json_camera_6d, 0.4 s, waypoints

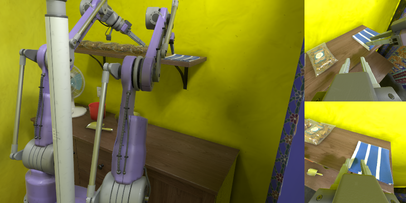R 84 -255 1186, 19 35 92, 96 11 -24, 33. L -57 -302 1201, 72 49 50, 39 32 -87, 34. Camera 1508, 2 -94 -34
{"right": {"position": [0.084, -0.255, 1.186], "rotation": [0.189, -0.931, 0.313, 0.964, 0.115, -0.240], "gripper": 0.033}, "left": {"position": [-0.057, -0.302, 1.201], "rotation": [0.581, -0.813, -0.038, 0.387, 0.317, -0.866], "gripper": 0.034}}

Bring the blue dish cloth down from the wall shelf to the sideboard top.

{"right": {"position": [0.073, -0.256, 1.186], "rotation": [0.252, -0.907, 0.337, 0.935, 0.139, -0.326], "gripper": 0.033}, "left": {"position": [-0.057, -0.302, 1.201], "rotation": [0.581, -0.813, -0.038, 0.387, 0.317, -0.866], "gripper": 0.034}}
